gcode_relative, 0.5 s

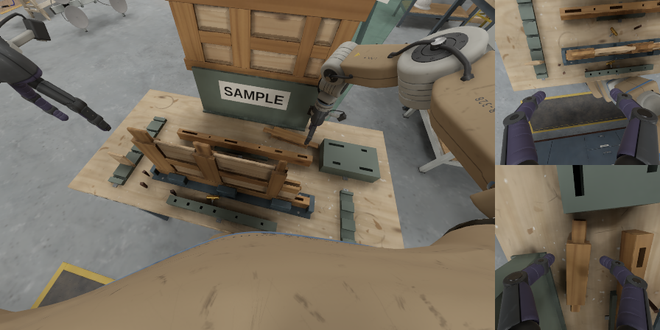R 503 -326 65, -1 1 -100, -86 51 1, 71, tips 0 -45 146, 0 43 146. L 378 300 359, 2 -11 -99, -43 -90 9, 103, tips 0 60 146, 0 -60 147. Base. Camera 87 -8 609, 49 -7 -87, -13 -99 0

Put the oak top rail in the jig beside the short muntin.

T1 G91 G1 X-2.7 Y1.1 Z-18.2 A-0.6 B-0.4 C0.0 S71.5
T2 G91 G1 X0.0 Y0.0 Z0.0 A0.0 B0.0 C0.0 S103.5
